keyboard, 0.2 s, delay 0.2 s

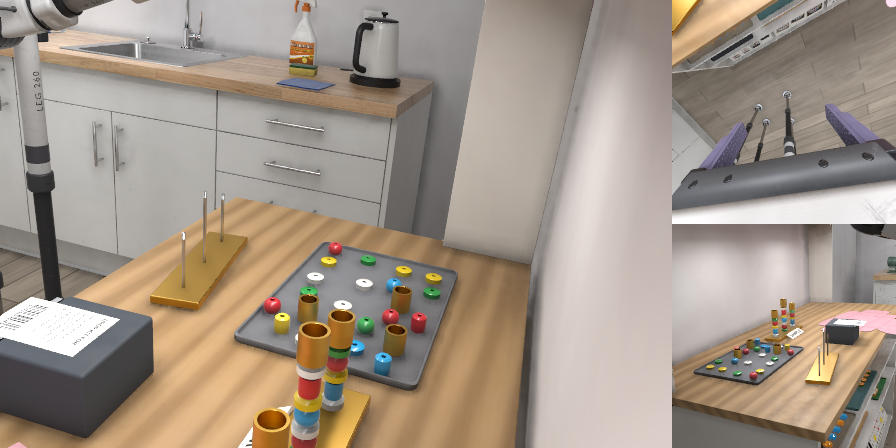R -526 137 818, 0 100 0, -52 0 -85, 110. Base. Camera 436, 3 37 93, 100 -9 0

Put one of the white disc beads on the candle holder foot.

B 51 -14 0.1
